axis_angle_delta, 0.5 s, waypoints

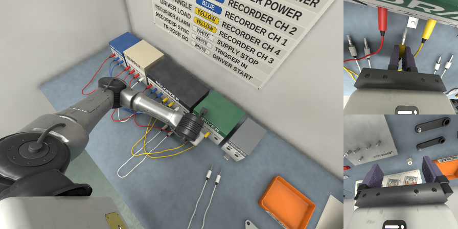R 356 -446 957, 0 0 -100, 0 100 0, 94. L 413 167 878, 21 2 -98, 10 -100 0, 12. Base. Head 50 62. Camera 201 49 1511, 30 36 -88, 77 -64 0

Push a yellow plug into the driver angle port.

right position: 0.0 0.0 0.0
left position: 1.5 0.1 0.0; gripper: 0.0
base: 0.0 0.0 0.0
